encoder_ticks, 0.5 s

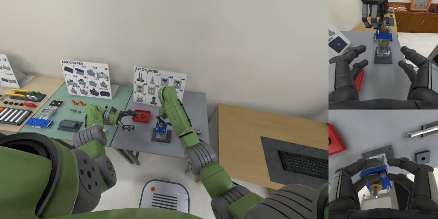R joints -31 6 55 44 131 132 -93, 500 52 150, 0 0 -100, -26 -97 0, 15, tips 18 -15 131, 18 16 130, -18 15 131, -18 -16 131. L joints 39 16 45 8 135 -165 42, 461 259 160, 0 -97 -26, -100 0 0, 72, tips 18 44 147, 18 -44 147, -18 -43 147, -18 44 146. Torso joints 811. Base. Camera 106 13 828, 58 8 -81, 14 -99 0
1698,2117,2672,2546,3544,3553,994,15,18,-15,131,18,16,130,-18,15,131,-18,-16,131,2487,2232,2561,2143,3579,169,2522,72,18,44,147,18,-44,147,-18,-43,147,-18,44,146,811,0,0,2048

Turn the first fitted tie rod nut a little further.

1697,2105,2722,2554,3484,3638,1073,18,18,-17,131,18,17,130,-18,17,131,-18,-17,131,2487,2232,2561,2143,3579,168,2522,72,18,44,147,18,-44,147,-18,-44,147,-18,44,147,811,0,0,2048
